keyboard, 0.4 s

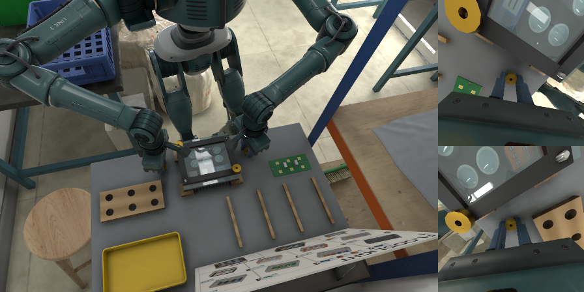R -151 722 349, 0 100 0, -6 0 -100, 22. L 105 721 403, -1 100 -1, -52 0 85, 22. Base. Camera 738, 2 86 50, 100 -3 0

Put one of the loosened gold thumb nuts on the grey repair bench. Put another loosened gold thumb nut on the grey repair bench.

R> r1 z18 L> r2 z18
